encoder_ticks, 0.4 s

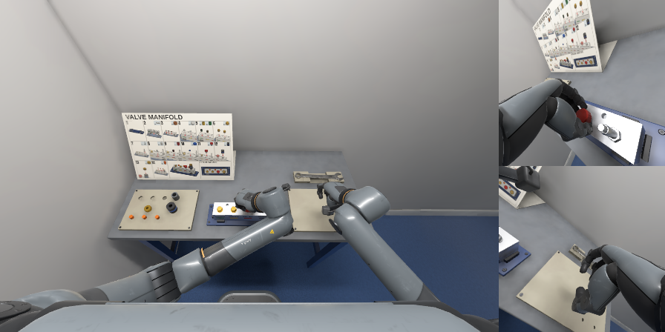R joints -19 39 -18 129 10 -63 34, 433 -270 147, -1 0 -100, 100 1 -1, 16, tips 17 24 107, 26 69 109, 6 44 75, -13 40 66. L joints 16 2 -59 85 -20 -105 111, 451 3 84, 0 0 -100, -60 -80 0, 28, tips 17 -24 124, 25 -68 125, 6 -70 124, -13 -40 66. Torso joints 867. Base. Head 0 52. Camera 125 0 751, 62 0 -78, 0 -100 0
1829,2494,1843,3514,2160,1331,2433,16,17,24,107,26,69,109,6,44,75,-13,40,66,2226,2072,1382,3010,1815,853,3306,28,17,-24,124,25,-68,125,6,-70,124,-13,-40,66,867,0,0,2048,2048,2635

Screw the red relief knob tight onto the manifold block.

1830,2493,1841,3512,2157,1331,2434,16,17,24,108,26,69,109,6,44,74,-13,40,66,2226,2171,1331,3101,1842,951,3184,12,18,-34,122,25,-62,124,6,-64,123,-13,-40,61,868,0,0,2048,2049,2634
